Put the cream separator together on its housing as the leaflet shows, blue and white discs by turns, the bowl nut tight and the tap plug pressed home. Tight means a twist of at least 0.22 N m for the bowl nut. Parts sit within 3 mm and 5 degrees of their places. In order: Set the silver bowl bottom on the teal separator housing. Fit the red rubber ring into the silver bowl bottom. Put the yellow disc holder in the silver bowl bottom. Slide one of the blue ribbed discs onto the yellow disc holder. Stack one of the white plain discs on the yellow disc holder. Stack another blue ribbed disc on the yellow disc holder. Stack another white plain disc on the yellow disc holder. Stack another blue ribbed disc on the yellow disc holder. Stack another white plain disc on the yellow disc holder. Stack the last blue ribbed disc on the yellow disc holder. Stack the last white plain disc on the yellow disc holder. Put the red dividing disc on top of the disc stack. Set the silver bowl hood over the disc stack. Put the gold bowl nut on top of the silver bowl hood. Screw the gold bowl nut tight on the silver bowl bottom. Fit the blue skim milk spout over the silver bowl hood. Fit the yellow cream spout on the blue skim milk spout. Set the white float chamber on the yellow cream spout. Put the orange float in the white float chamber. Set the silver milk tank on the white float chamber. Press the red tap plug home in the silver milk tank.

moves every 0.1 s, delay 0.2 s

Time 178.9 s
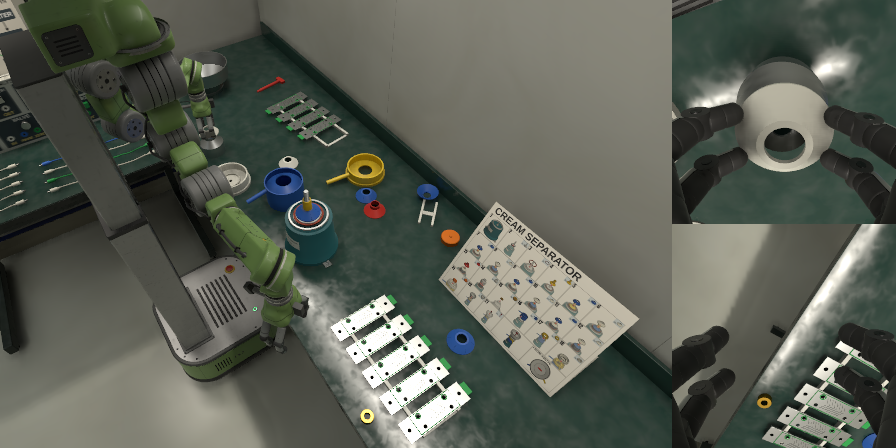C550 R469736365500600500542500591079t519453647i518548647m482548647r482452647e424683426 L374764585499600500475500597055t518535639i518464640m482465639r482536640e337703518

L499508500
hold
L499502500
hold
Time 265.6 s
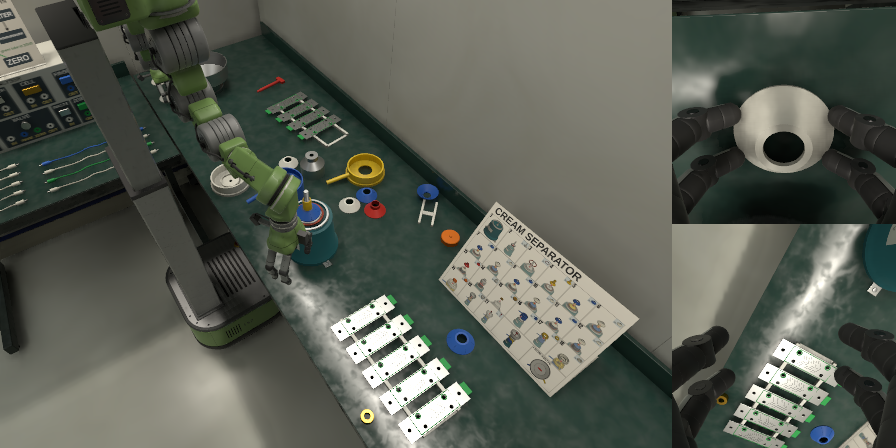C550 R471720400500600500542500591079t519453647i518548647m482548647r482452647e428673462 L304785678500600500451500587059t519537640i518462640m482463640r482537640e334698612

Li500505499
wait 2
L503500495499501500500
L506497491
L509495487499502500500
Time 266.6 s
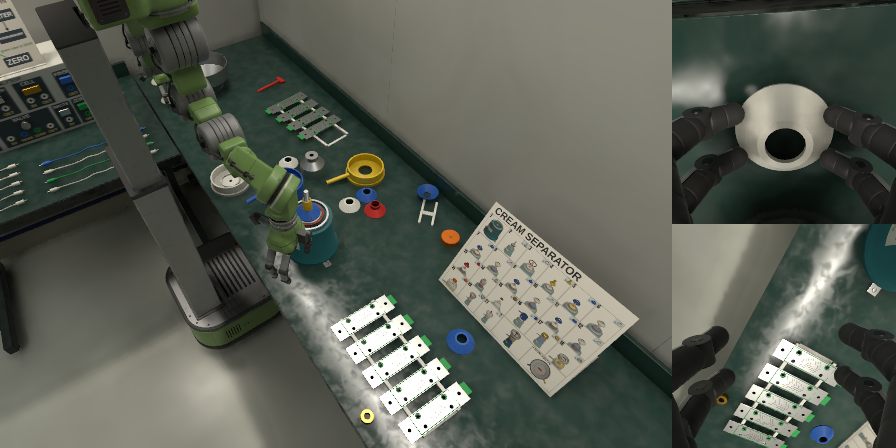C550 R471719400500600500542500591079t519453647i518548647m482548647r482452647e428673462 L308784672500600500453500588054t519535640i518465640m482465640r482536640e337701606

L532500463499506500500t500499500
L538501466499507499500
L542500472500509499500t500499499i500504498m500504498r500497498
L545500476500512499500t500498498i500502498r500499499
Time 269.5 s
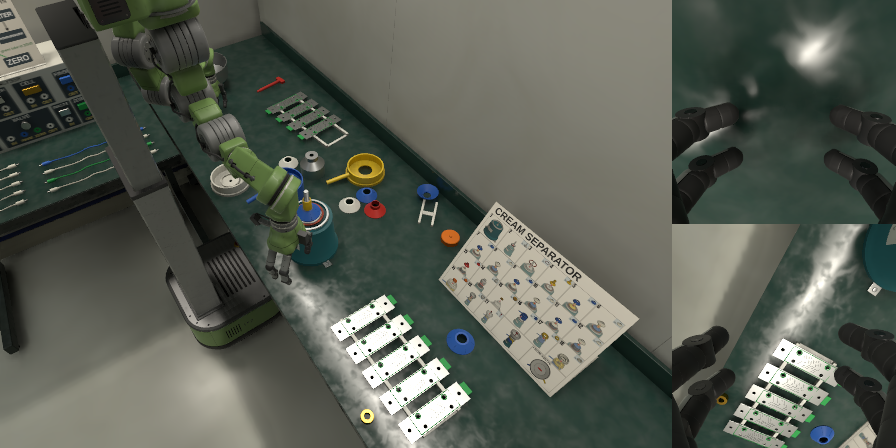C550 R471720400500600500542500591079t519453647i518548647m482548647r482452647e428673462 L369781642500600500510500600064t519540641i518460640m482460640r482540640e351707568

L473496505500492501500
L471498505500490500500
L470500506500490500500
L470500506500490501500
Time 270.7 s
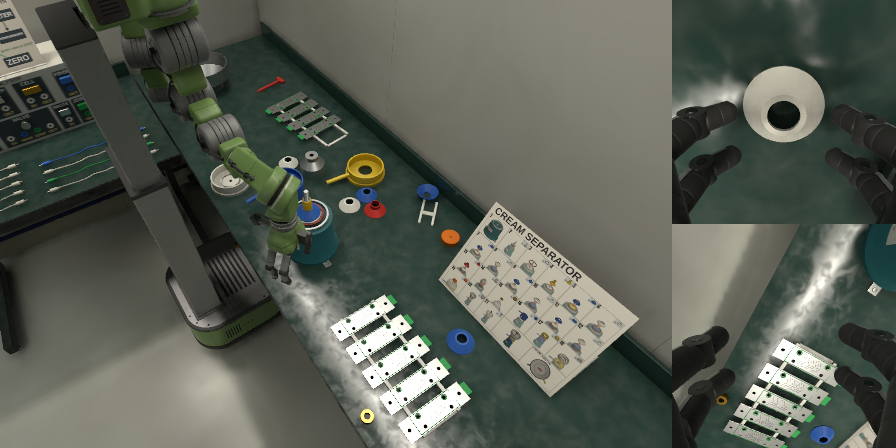C550 R471720400500600500542500591079t519453647i518548647m482548647r482452647e428673462 L338777647500600500476500597065t519540642i518459642m482459642r482541642e352707573

hold
L500500500500499500500
L500501500
L500505500
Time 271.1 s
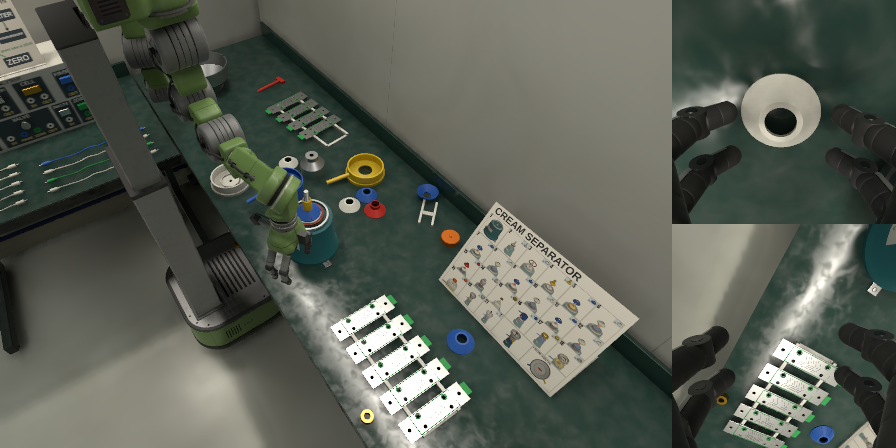C550 R471720400500600500542500591079t519453647i518548647m482548647r482452647e428673462 L337776647499600500476500597065t519540642i518459642m482459642r482541642e352707573

L500510499
L499512499
L499512499500500499500
L500512499
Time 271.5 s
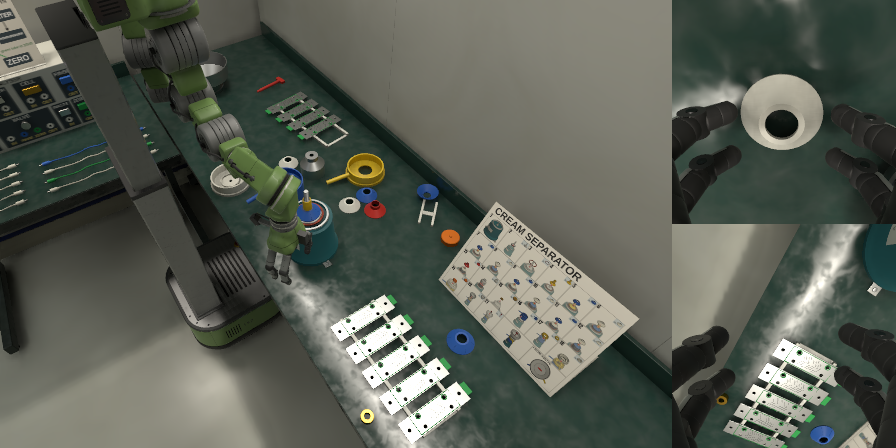C550 R471720400500600500542500591079t519453647i518548647m482548647r482452647e428673462 L337778647499600500475500597065t519540642i518459642m482459642r482541642e352707573

L500511499
L500508499
L500505500
L500504500
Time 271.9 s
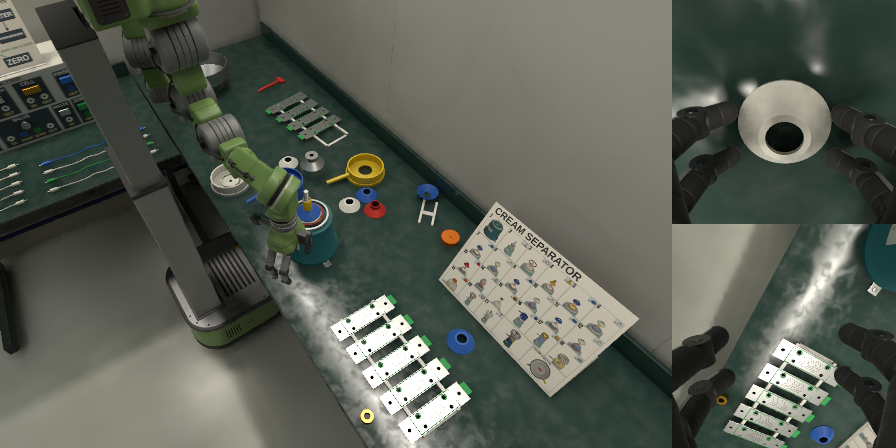C550 R471720400500600500542500591079t519453647i518548647m482548647r482452647e428673462 L337783647500600500475500597065t519540642i518459642m482459642r482541642e352708573

L500504500
L500505499
L500506499
hold
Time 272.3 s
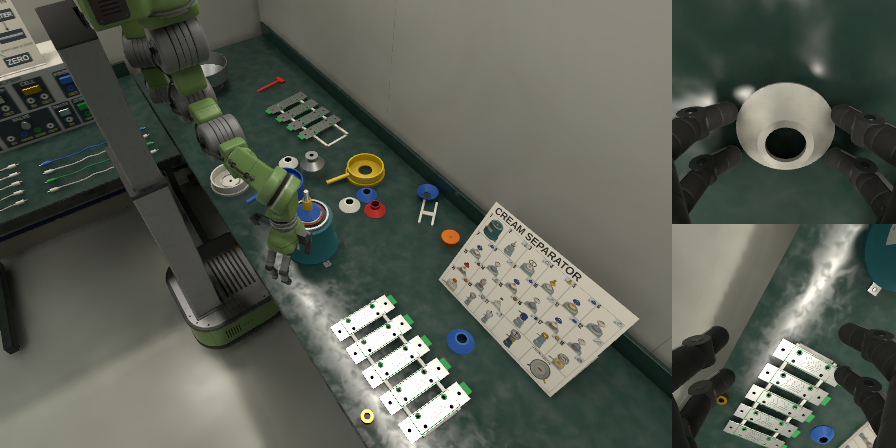C550 R471720400500600500542500591079t519453647i518548647m482548647r482452647e428673462 L338785646500600500475500597065t519540642i518459642m482459642r482541642e352708573

hold
Lr500499501
Lm500500501
Lt500498498i500504497m500503497r500496497
Lt500496497i500503500m500502500r500497500
Lt500495499i500507499m500507499r500493499
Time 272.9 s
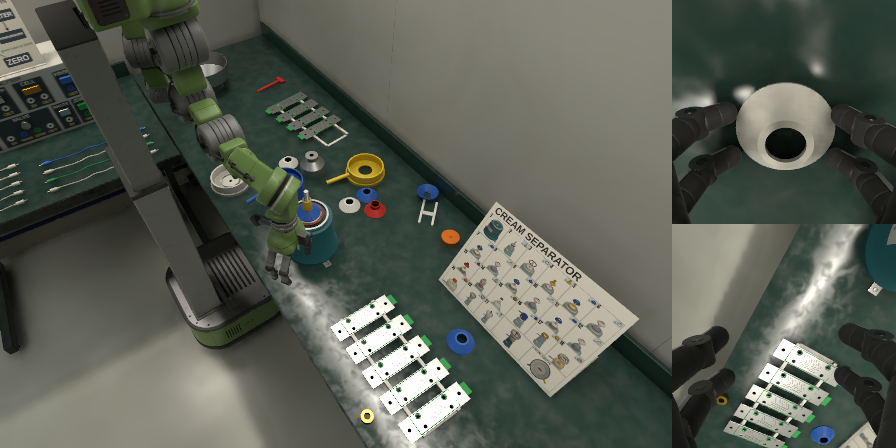C550 R471720400500600500542500591079t519453647i518548647m482548647r482452647e428673462 L338785646500600500475500597065t519540642i518459641m482459641r482541642e352708573

Lt500493499i500509499m500509499r500491499
Lt500496500i500507499m500508499r500493499
Lm500505499
hold
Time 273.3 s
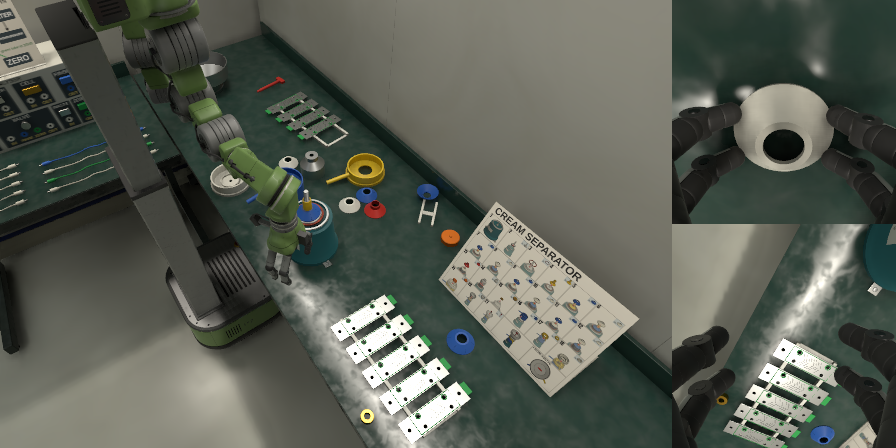C550 R471720400500600500542500591079t519453647i518548647m482548647r482452647e428673462 L338785646500600500475500597057t519536640i518464640m482464640r482536640e352708573

hold
L499502499
L499500499
L499498500
L500496501
L500494501
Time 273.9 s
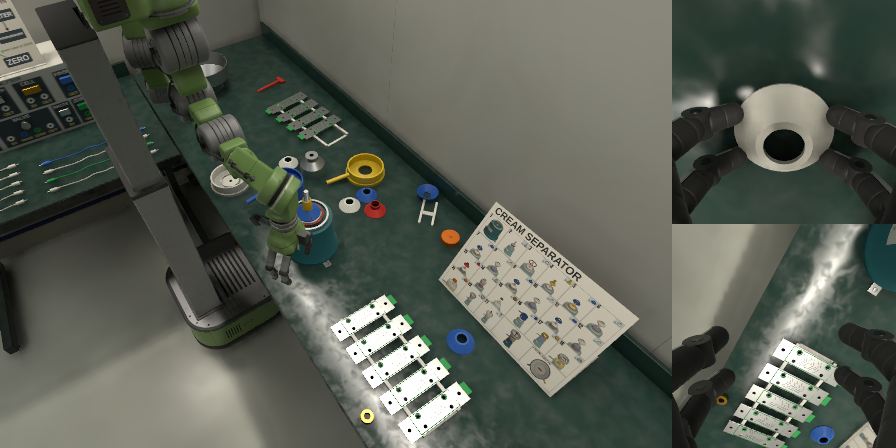C550 R471720400500600500542500591079t519453647i518548647m482548647r482452647e428673462 L337785646500600500475500597056t519536640i518464640m482464640r482536640e352708573

L500494500t500497499i500506499m500506499r500494499
hold
hold
hold
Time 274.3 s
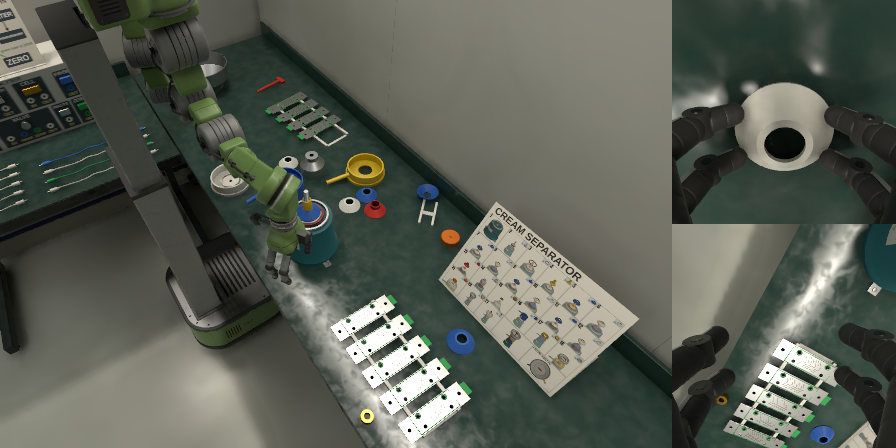C550 R471720400500600500542500591079t519453647i518548647m482548647r482452647e428673462 L338783646500600500475500597055t519535640i518465640m482465640r482536640e352708572

hold
hold
hold
L499500500
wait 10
Lt500497499m500505500
hold
hold
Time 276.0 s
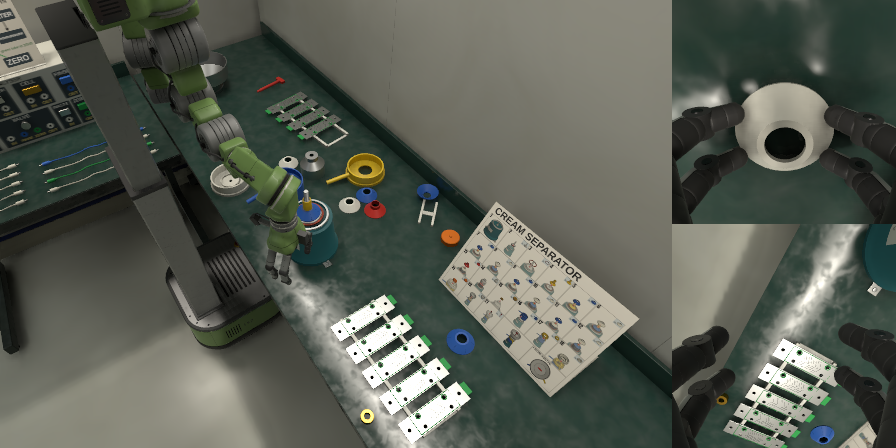C550 R471720400500600500542500591079t519453647i518548647m482548647r482452647e428673462 L337783646500600500475500597055t519535640i518465640m482465640r482536640e352708572

hold
hold
hold
Lm500505499
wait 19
L499502501
L499503500
L499504500
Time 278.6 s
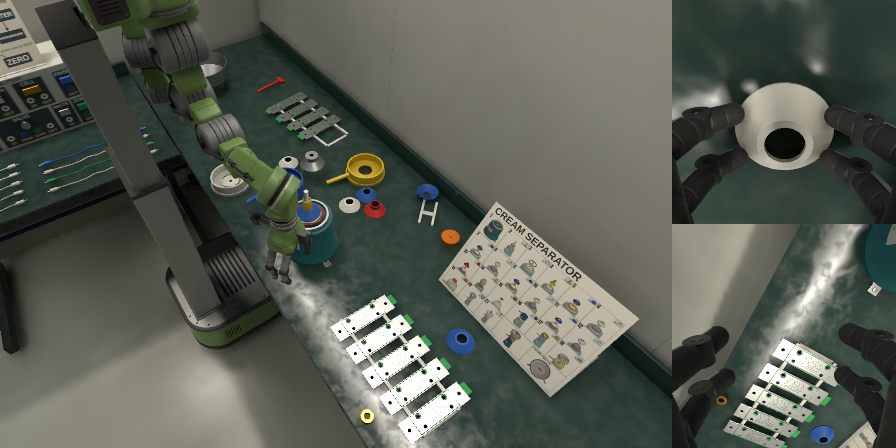C550 R471720400500600500542500591079t519453647i518548647m482548647r482452647e428673462 L337783646500600500475500597055t519535639i518465640m482465640r482536640e352708572

L499504500
hold
hold
hold
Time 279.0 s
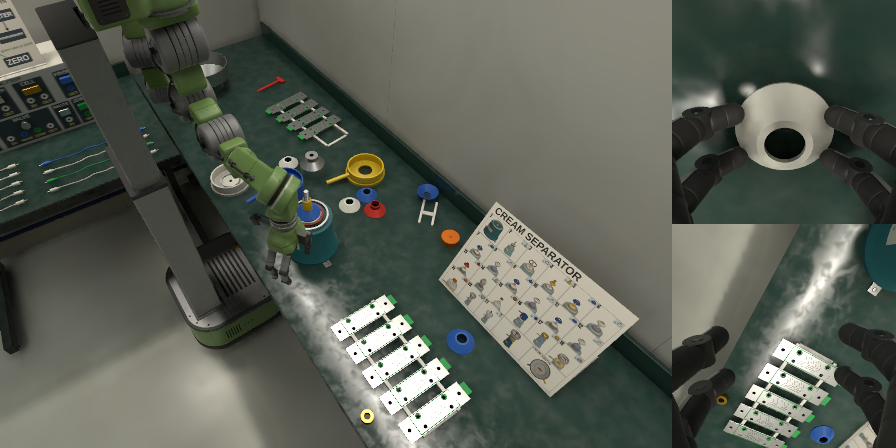C550 R471720400500600500542500591079t519453647i518548647m482548647r482452647e428673462 L337785646500600500475500597055t519535639i518465640m482465640r482536640e352708573

L500500500t500498500i500503500m500503500r500497500
Lt499500500i500501500m500501500r500499500
L500498500t500501502i500499502m500499502r500501502
L500493500
L499492501t501501502i500499501m500499501r500501501
L499496501t500503501i500498500m500498500r500502500
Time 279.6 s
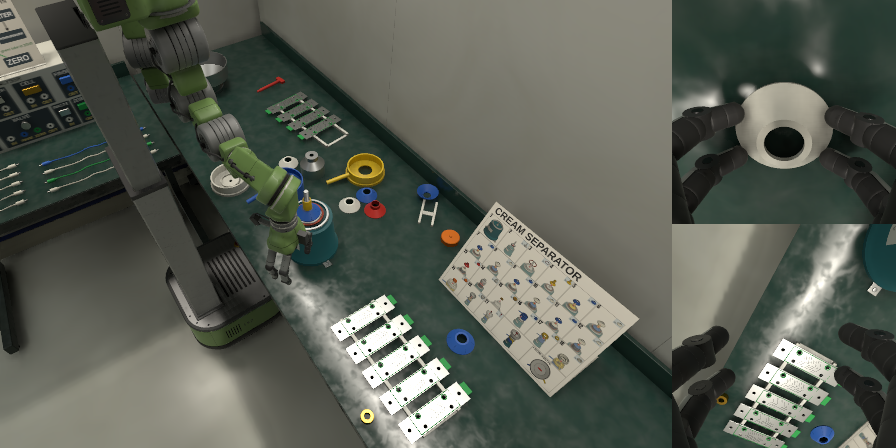C550 R471720400500600500542500591079t519453647i518548647m482548647r482452647e428673462 L337784646500600500475500597056t518536641i518464641m482464641r482536641e352708573

Lt500503500m500497499
Li500497500r500502500
Lr500502500
Lt500498495i500502495m500502495r500498495
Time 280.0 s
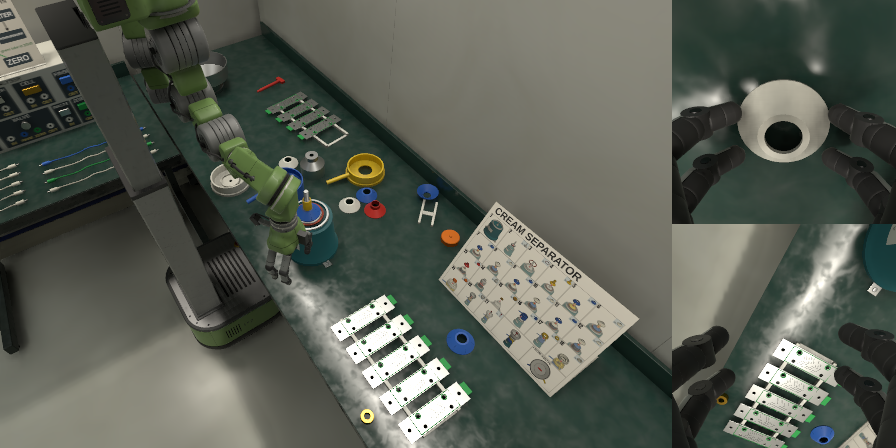C550 R471720400500600500542500591079t519453647i518548647m482548647r482452647e428673462 L337782646500600500475500597061t519539642i518462641m482461641r482538642e352708572

Lt500497499i500504499m500504499r500496499
Lt500500499i500501498m500501498r500499498
Lt500500501i500501500m500501500r500499500
Lt500497500i500505498m500505498r500495498
Lt500499498i500499500m500499500r500501500
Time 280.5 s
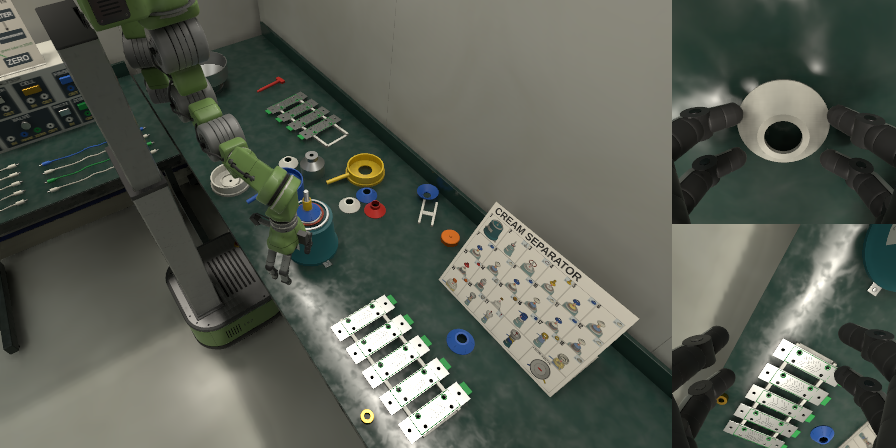C550 R471720400500600500542500591079t519453647i518548647m482548647r482452647e428673462 L337782646500600500475500597058t519537640i518464639m482464639r482536639e352708572

Lt500498499i500502499m500503499r500498499
Lt500501498i500497499m500497499r500503499
Lt500499499i500501499m500501499r500499499
Lt500501499i500498499m500497499r500502499
hold
L500501500
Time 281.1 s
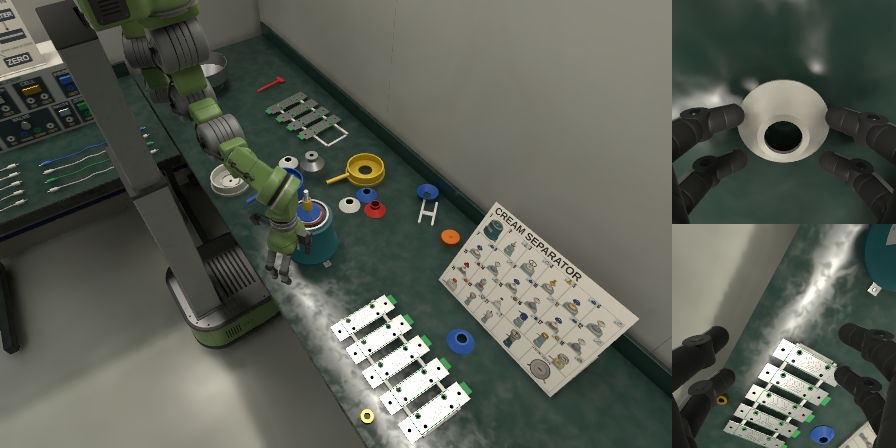C550 R471720400500600500542500591079t519453647i518548647m482548647r482452647e428673462 L337782646500600500475500597054t519535637i518465637m482465637r482535637e352708572

L500504500
L500506500
L499507500
L498507500
L499507500
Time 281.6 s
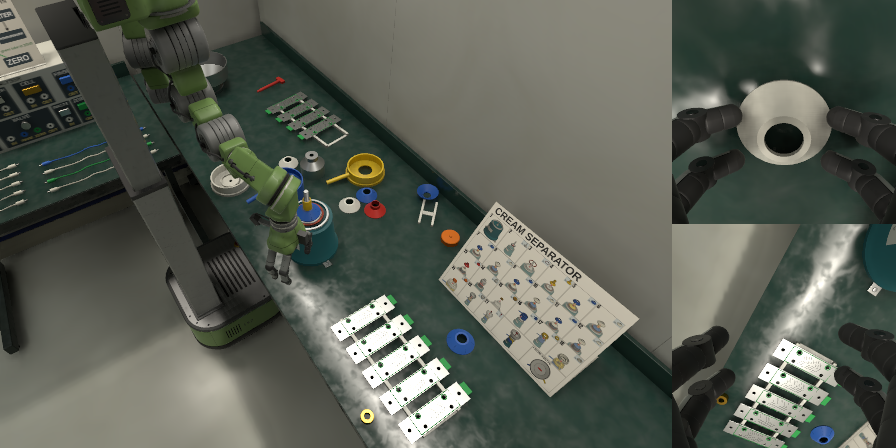C550 R471720400500600500542500591079t519453647i518548647m482548647r482452647e428673462 L338784646500600500475500597057t519536637i518464637m482463636r482536637e352708573

L499505500
hold
hold
L500502500m500501501
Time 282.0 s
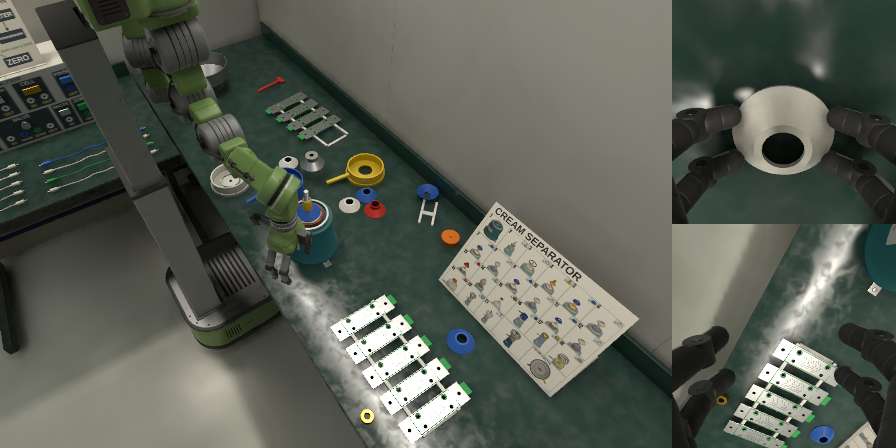C550 R471720400500600500542500591079t519453647i518548647m482548647r482452647e428673462 L337786646500600500475500597057t519536637i518463637m482463636r482536637e352708573

hold
Lt500497499i500504499m500505499r500496499
Lt500495498i500508498m500508498r500493498
Lm500508498r500493499
Lt500495499i500508499m500509498r500492499
Li500509499r500491499
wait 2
L499500500
L499497500
L500495500
L500494500
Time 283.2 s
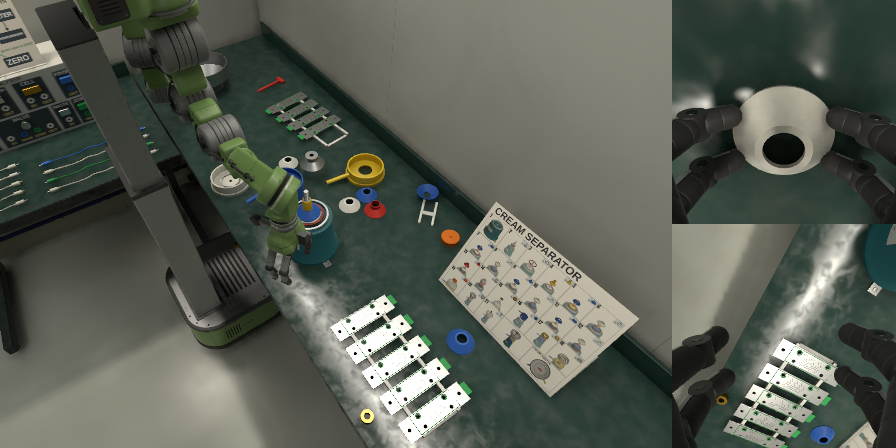C550 R471720400500600500542500591079t519453647i518548647m482548647r482452647e428673462 L337786646500600500475500597056t519536636i518464637m482463637r482536637e352708573

L500494500
L499495500
L499497500
hold
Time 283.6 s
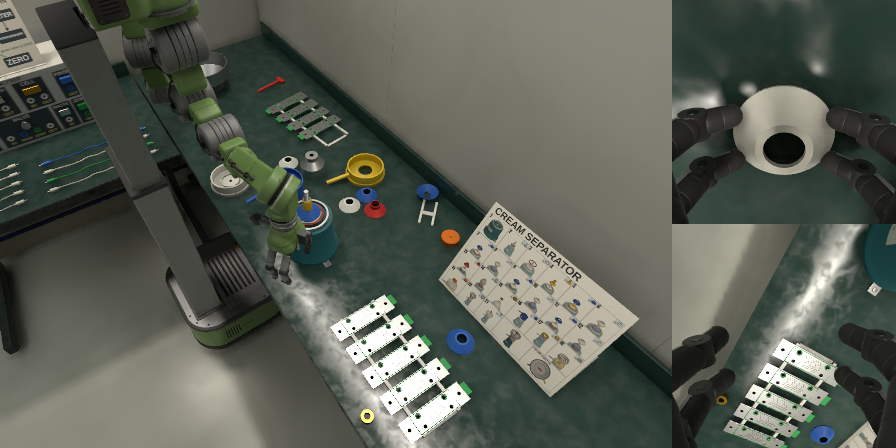C550 R471720400500600500542500591079t519453647i518548647m482548647r482452647e428673462 L337784646500600500475500597056t519536637i518464637m482464637r482536637e352708572

hold
hold
L508500499500502500500
L517500498500505500500
L528500496500509500500
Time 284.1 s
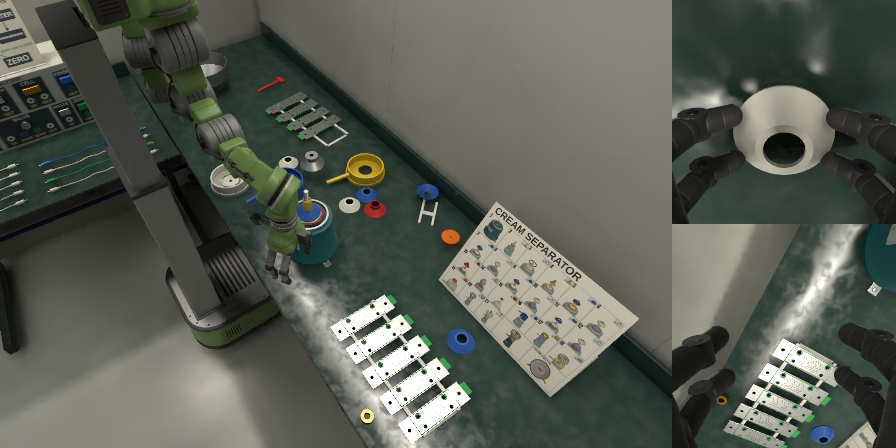C550 R471720400500600500542500591079t519453647i518548647m482548647r482452647e428673462 L337783646500600500475500597056t519536637i518464637m482464637r482536637e352708572

L537500495500511500500
L543501494500513500500
L546501493500515499500
L548500491500515499500
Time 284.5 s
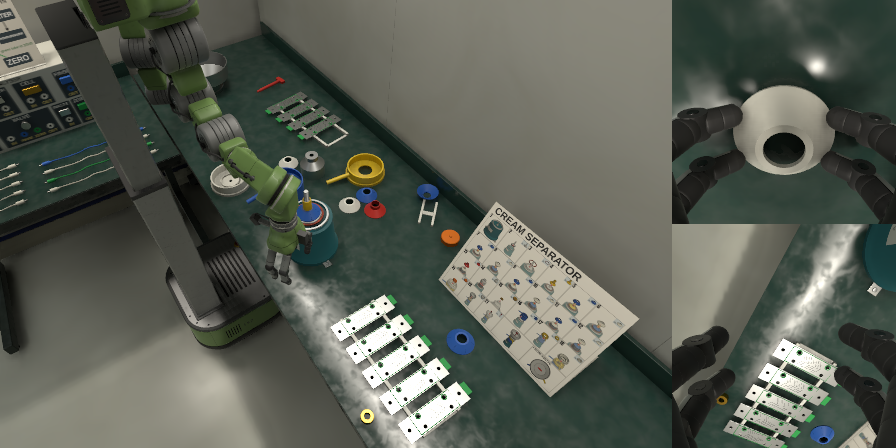C550 R471720400500600500542500591079t519453647i518548647m482548647r482452647e428673462 L348783644499600500486500599056t519536637i518464637m482464637r482536637e352708569

L549499490500515499500
L549499488500514499500
L548499485500512498500
L546500483500511498500
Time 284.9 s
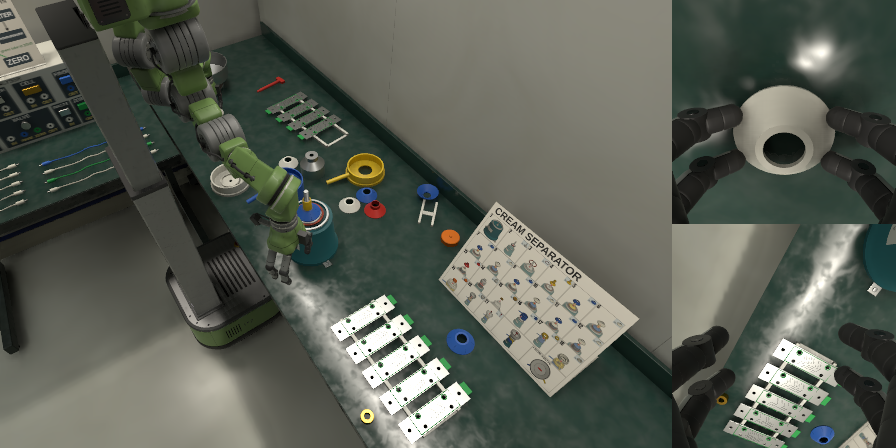C550 R471720400500600500542500591079t519453647i518548647m482548647r482452647e428673462 L368783641498600500507500600056t519536637i518464637m482464637r482536637e351707568

L546501481499511499500
L546501481499511499500
L546501480499511499500
L544501477499511498500
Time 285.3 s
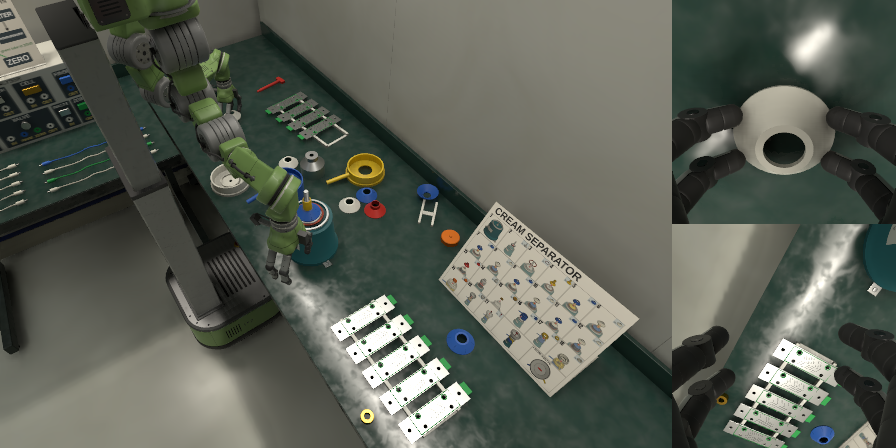C550 R471720400500600500542500591079t519453647i518548647m482548647r482452647e428673462 L387783634499600501524500597056t519536637i518464637m482464637r482536637e350708569

L542500473499512498500
L537499468500511499500
L532499462500511499500
L524499456499510499500
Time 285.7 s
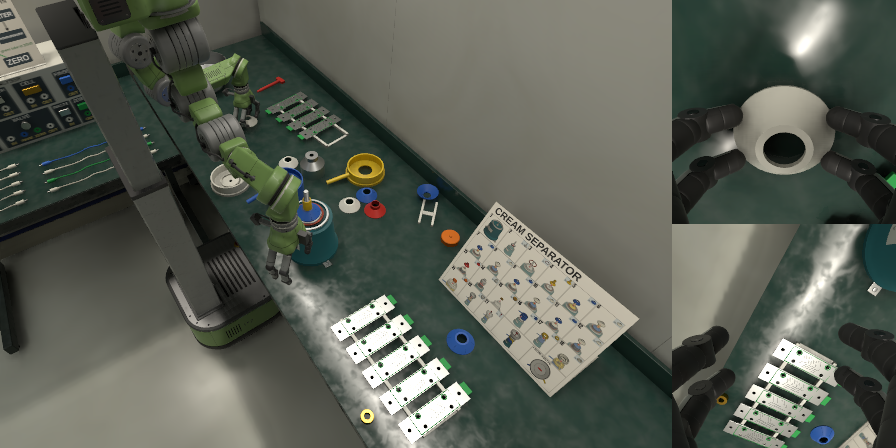C550 R471720400500600500542500591079t519453647i518548647m482548647r482452647e428673462 L406783625499600500539500592056t519536637i518464637m482464637r482536637e352708572

L519499453499510499500
L514499452499509499500
L512499452499509499500
L510499456498509499500
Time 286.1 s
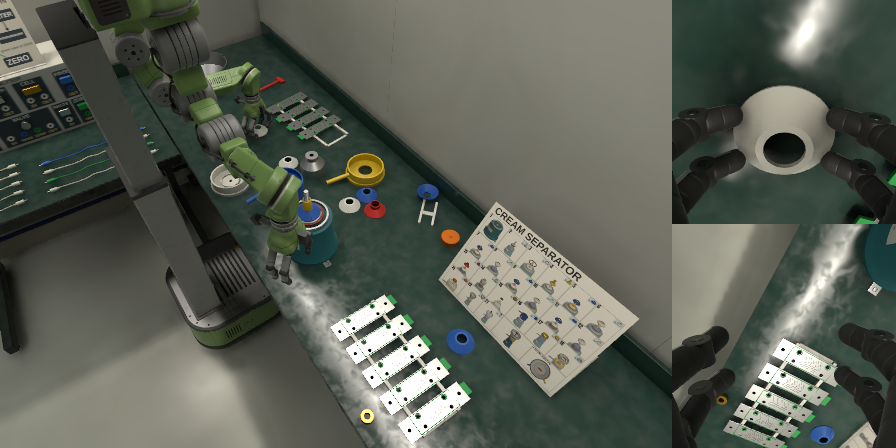C550 R471720400500600500542500591079t519453647i518548647m482548647r482452647e428673462 L417783608499600501552500585056t519536637i518464637m482464637r482536637e350708572

L508499461498508499500
L506500470499505499500
L504500479499503500500
L502500489499502500500
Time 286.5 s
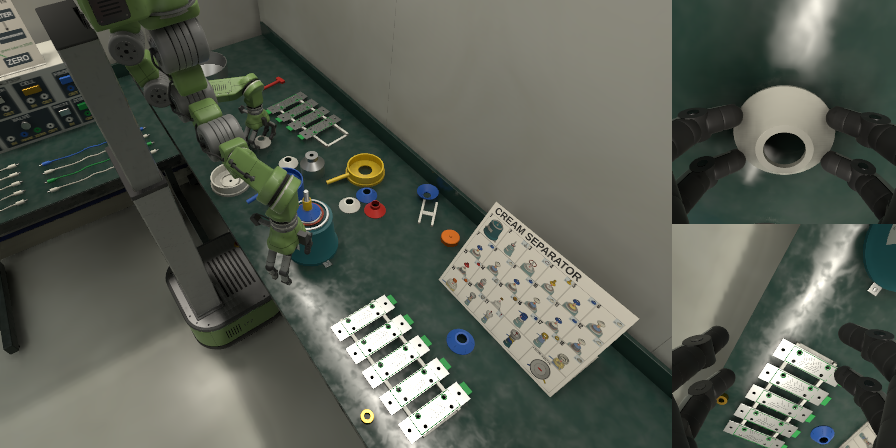C550 R471720400500600500542500591079t519453647i518548647m482548647r482452647e428673462 L422783589500600501563499578056t519536637i518464637m482464637r482536637e348708572

hold
hold
hold
L500503501
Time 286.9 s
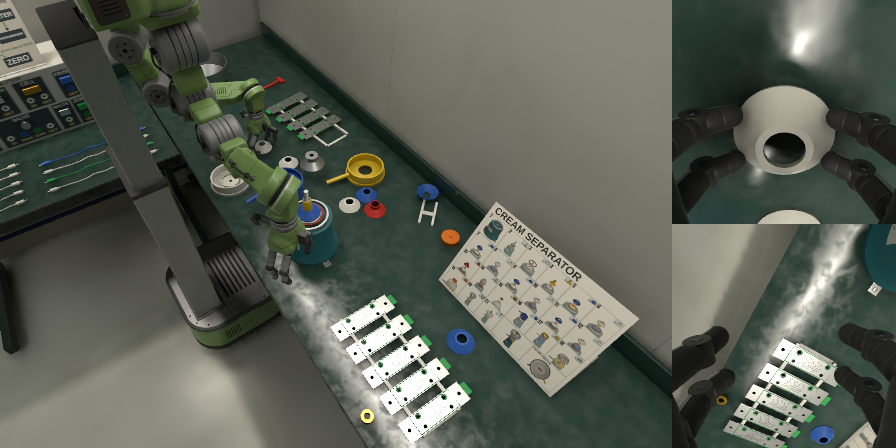C550 R471720400500600500542500591079t519453647i518548647m482548647r482452647e428673462 L423783583500600501565500576056t519536637i518464637m482464637r482536637e348708572

L500507502
L499508502
L499507501
L499504500
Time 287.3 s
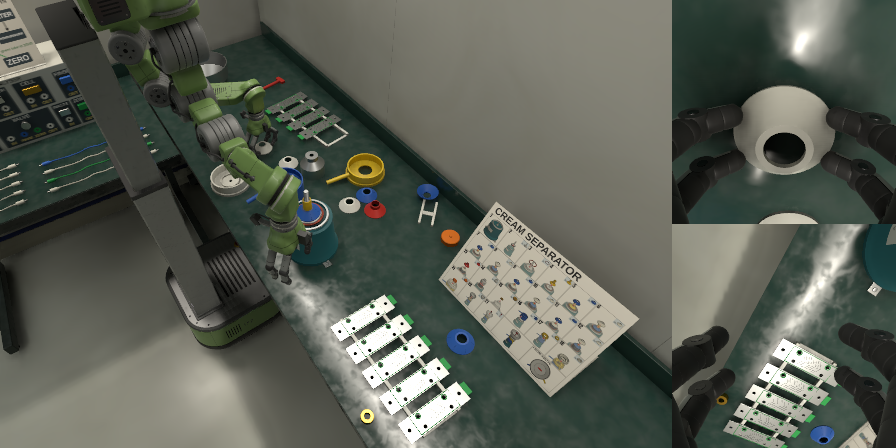C550 R471720400500600500542500591079t519453647i518548647m482548647r482452647e428673462 L423784584499600500565500576056t519536637i518464637m482464637r482536637e349708572

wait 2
Lt500497500i500504499m500505499r500495499
Lt500499500i500500501m500500501r500499500
Lt500501501i500499501m500499501r500501501
Lt500502503i500498503m500498503r500502503
Lt500503504i500498504m500498504r500503504
Lt500502503i500498503m500498503
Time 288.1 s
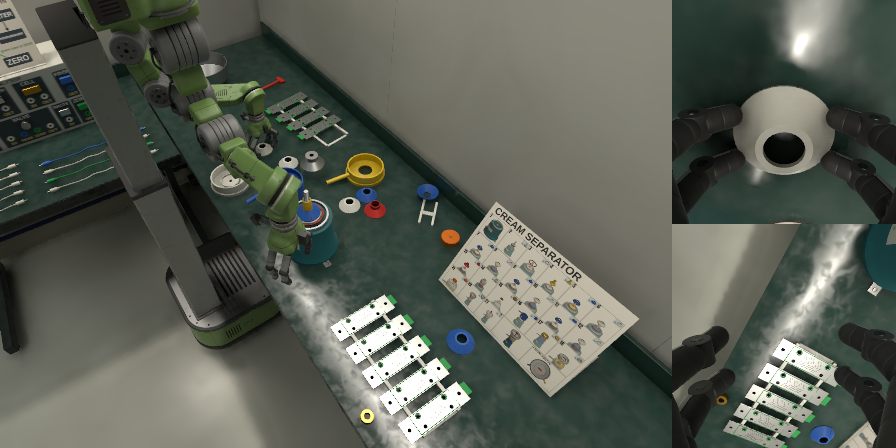C550 R471720400500600500542500591079t519453647i518548647m482548647r482452647e428673462 L423786584500600501565500576056t519536637i518464637m482463637r482536637e349708572

Li500498502
Li500497502r500503502
L499500501t500501500m500498501
L499494501i500497502m500498501
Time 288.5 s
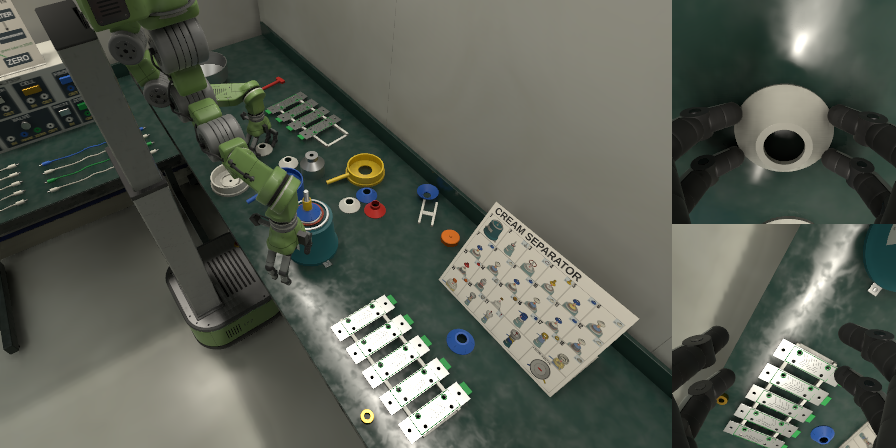C550 R471720400500600500542500591079t519453647i518548647m482548647r482452647e428673462 L423785584500600501565500576059t519538640i518463640m482462640r482537640e349708572

L499491501i500497501r500503501
Li500500499r500500499
Lm500500499
hold
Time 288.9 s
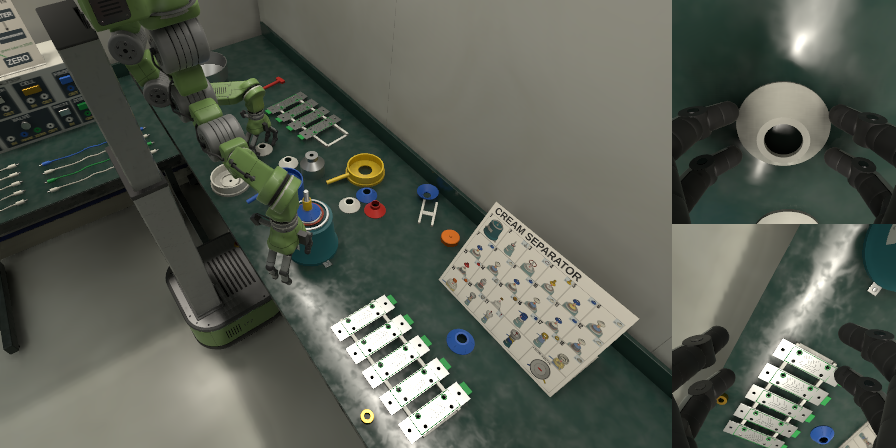C550 R471720400500600500542500591079t519453647i518548647m482548647r482452647e428673462 L423783584500600501565500576063t519539640i518460642m482460641r482540642e348708572

Lt500501500
L499496502t500498498i500501500m500501500r500499500
L499488504t500497500i500505499m500506499r500494499
L500481508t500499499i500502497m500503497r500498497
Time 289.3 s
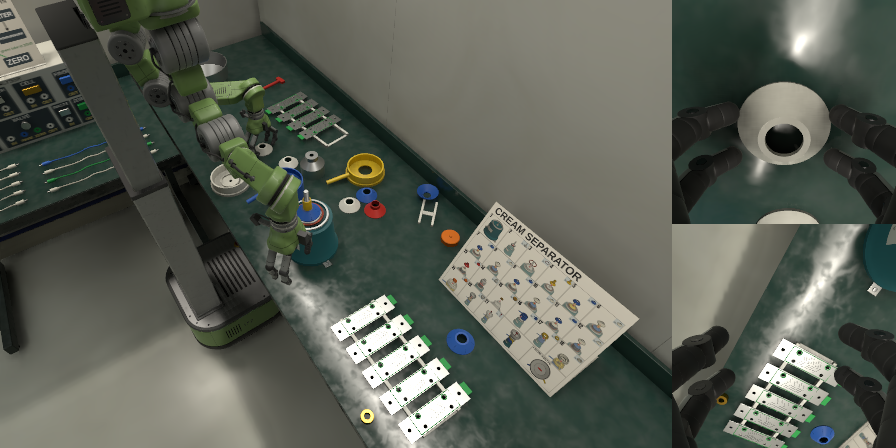C550 R471720400500600500542500591079t519453647i518548647m482548647r482452647e428673462 L423783584500600500565500576062t519539640i518461641m482460640r482539641e348708572

L500477511i500501500m500501500r500499500
L497477519500499500500t500497499i500504499m500504499r500496499
L494479529500497500500t500500499i500499500m500499500r500501500
L491481539500495500500t500499501i500503499m500504499r500497499
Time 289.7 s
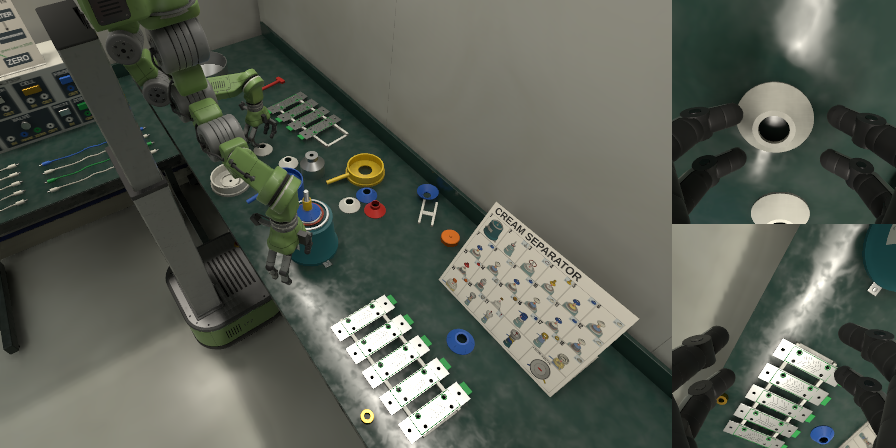C550 R471720400500600500542500591079t519453647i518548647m482548647r482452647e428673462 L423775587500600500565500576058t519537639i518463640m482463639r482536640e348707572

L489482545500495501500t500502499i500498497m500498498r500502497
L488482548500495501500t500499499i500500499m500501499r500500499
L487482549500494500500t500496498i500505499m500505499r500496499
L487483549501494500500t500500499i500499500m500498500r500502500
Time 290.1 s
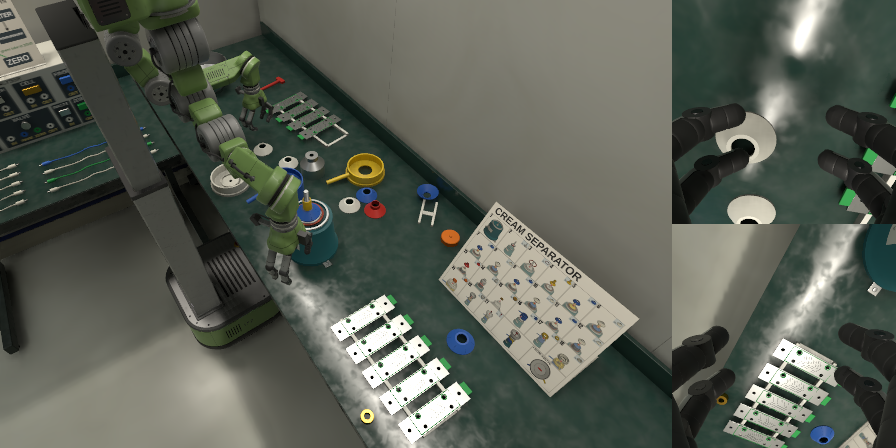C550 R471720400500600500542500591079t519453647i518548647m482548647r482452647e428673462 L420767604500600500560500580055t519536638i518465638m482465637r482535638e349706572

L488483549501494501500r500502499
L488482549501494501500i500496499
L487483550501494501500
L485484549501495501500r500501500
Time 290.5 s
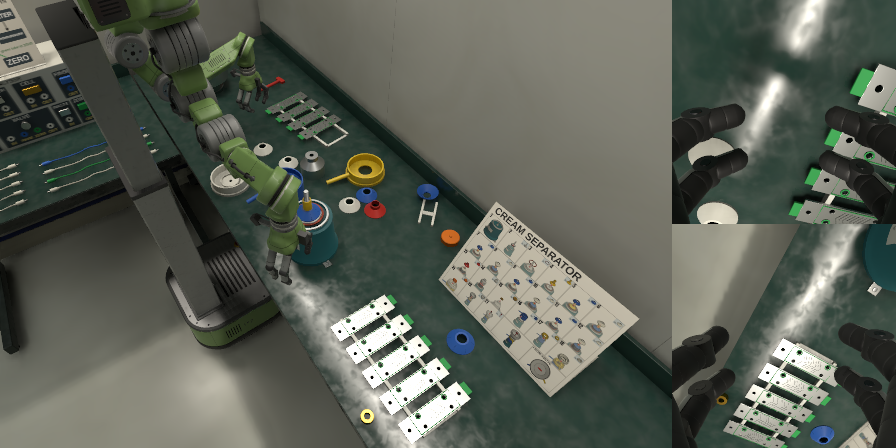C550 R471720400500600500542500591079t519453647i518548647m482548647r482452647e428673462 L415760623500600499553500585055t519536637i518465637m482465637r482535637e354705575

L483484548500495500500
L479483547500493500500
L475483545501492500500
L471484543501491501500
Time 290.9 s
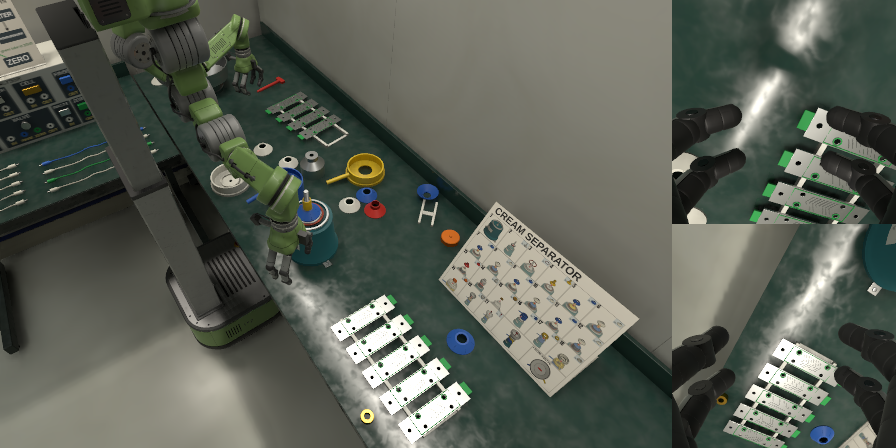C550 R471720400500600500542500591079t519453647i518548647m482548647r482452647e428673462 L408753643501600499546501589057t519536637i518463637m482464637r482536637e360702583

L467485540500489501500
L464484538500488501500
L462484535501489501500
L461485534501489501500
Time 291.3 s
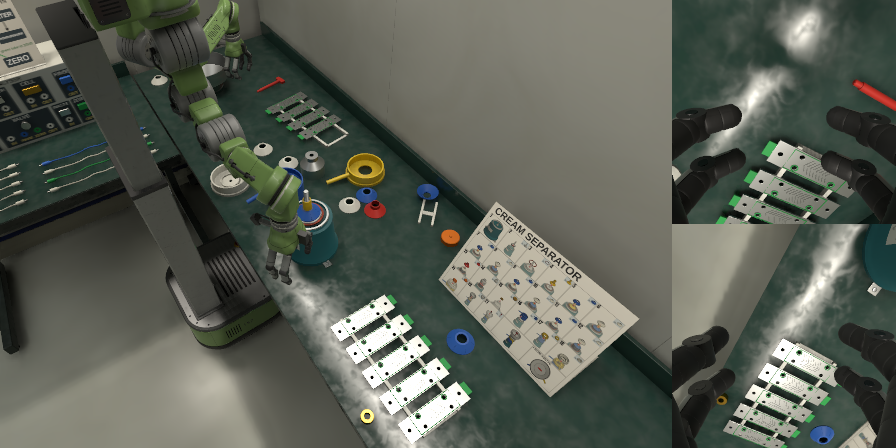C550 R471720400500600500542500591079t519453647i518548647m482548647r482452647e428673462 L396746661500600499533501594057t519536637i518463637m482464637r482536637e362699593

L462486532501489500500
L462486532500489500500
L461486532500489501500
L461485532501489501500
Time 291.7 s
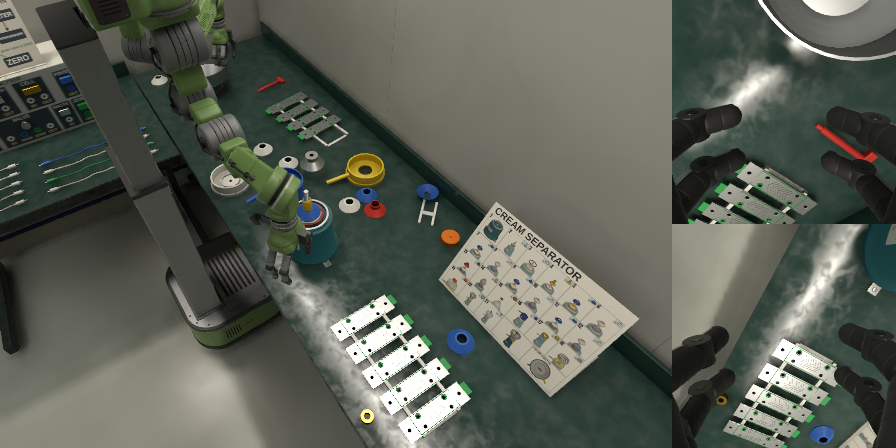C550 R471720400500600500542500591079t519453647i518548647m482548647r482452647e428673462 L380740674501600499517500598057t519536637i518463637m482464637r482536637e361695602

L461485532501489500500
L460485532501489500500
L458485531500489501500
L457487529500489501500
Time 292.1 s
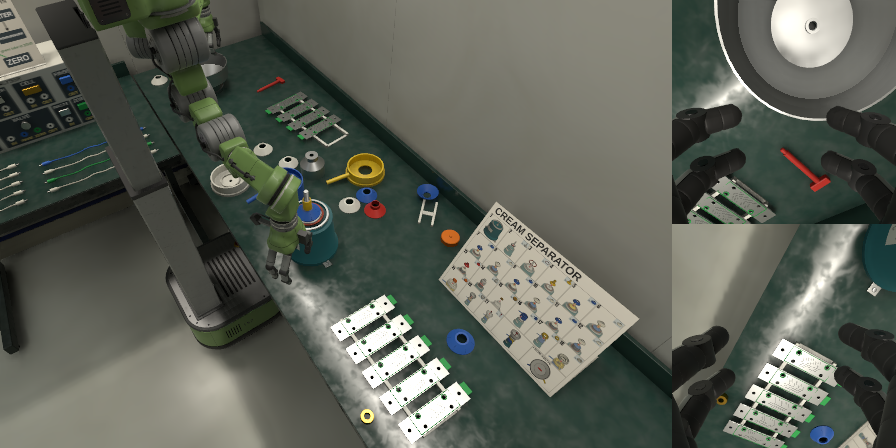C550 R471720400500600500542500591079t519453647i518548647m482548647r482452647e428673462 L364734688501600499501501600057t519536637i518463637m482464637r482536637e357690612

L456489526501489500500
L456491522501489500500
L456491519501490501500
L456492516501491501500
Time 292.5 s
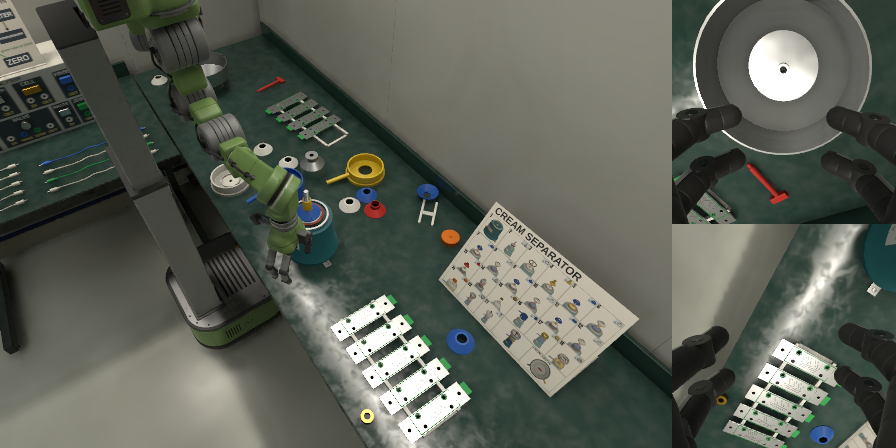C550 R471719400500600500542500591079t519453647i518548647m482548647r482452647e428673462 L347730700501600499486501599057t519536637i518463637m482464637r482536637e350683624

L454493514501491501500
L454494512501491500500
L454495509501492500500
L454496507500491501500
